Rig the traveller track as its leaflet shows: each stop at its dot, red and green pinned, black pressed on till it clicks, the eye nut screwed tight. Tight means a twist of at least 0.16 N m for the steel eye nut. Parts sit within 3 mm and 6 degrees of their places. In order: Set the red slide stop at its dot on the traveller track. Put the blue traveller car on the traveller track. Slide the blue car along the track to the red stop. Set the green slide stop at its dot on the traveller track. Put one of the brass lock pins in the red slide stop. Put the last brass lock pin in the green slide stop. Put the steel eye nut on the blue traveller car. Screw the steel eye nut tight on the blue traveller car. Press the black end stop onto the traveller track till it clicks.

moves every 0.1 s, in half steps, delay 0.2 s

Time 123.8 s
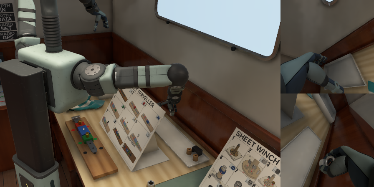C526 R548685567521598504487499599015t513527604i517556605m503553605r490550602e535596483 L449594642499600500441499419080t513510603i518411604m503411605r489410602e372541590

R498380501t501511497i500489497m501497499
R498380501t501513496m501496499
R496382501t501515495i499488496
R496388499t502516495m500495499r500499500
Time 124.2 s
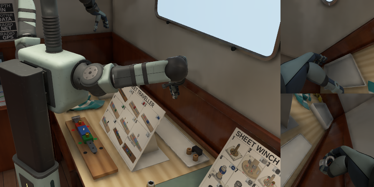C526 R550657568520598506478499597016t513526604i518555605m503553605r490550602e533588478 L449594642499600500441499419080t513510603i518411604m503411605r489410602e372541590

R496408499
R496432501
R496462501
Rt502514496i499489497m500496498
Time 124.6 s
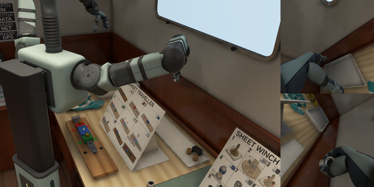C526 R549635568521598505478499598016t512526604i518555605m503553605r490549602e529579477 L449594642499600500441499419080t513510603i518411604m503411605r489410602e372541589

Rt502513496i499490497
Rm500497498
Rt501512496
Rm501498499 B496503498
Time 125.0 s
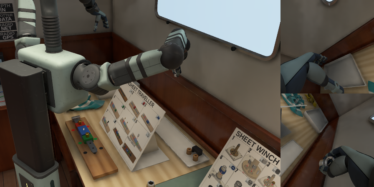C526 R549630568520598505478500598016t513526604i518555605m503552605r490549602e529577477 L449594643499600500441499419080t513510603i518411604m503411605r489410602e372541590

Rt501514496m501497499 B488508493
Rt501515496i500489497 B478515488
Rt501516495i500488497m500496499 B470521484
B463527480
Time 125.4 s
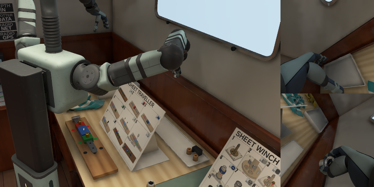C526 R549631567520598505479500598016t513525604i517555605m503553605r490549602e526577475 L449595642499600500440499420080t513510603i518411604m503411605r489410602e370541589

Rt501514496i499489497 B457531477
Rt502512497i499491497m500496499 B452535474
Rt501510498i499492498m501497499 B448538471
Rt501508498i500493498m501498499 B445540469
